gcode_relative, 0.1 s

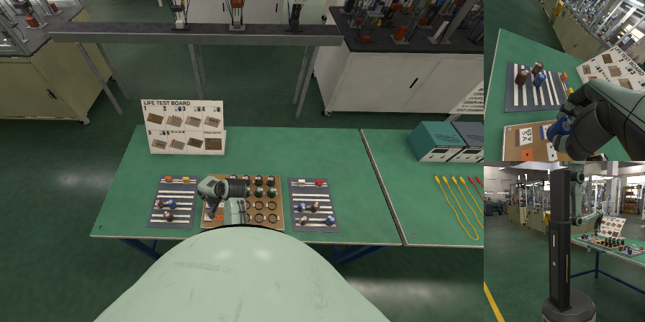R 488 133 136, 0 0 -100, 66 75 0, 25, tips 19 33 148, 31 78 150, 7 77 149, -14 52 67. Base. Head 0 55. Camera 102 0 978, 57 0 -82, 0 -100 0

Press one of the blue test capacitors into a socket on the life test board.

G91 G1 X0.6 Y-4.9 Z0.4 A0.0 B0.4 C4.3 S10.6
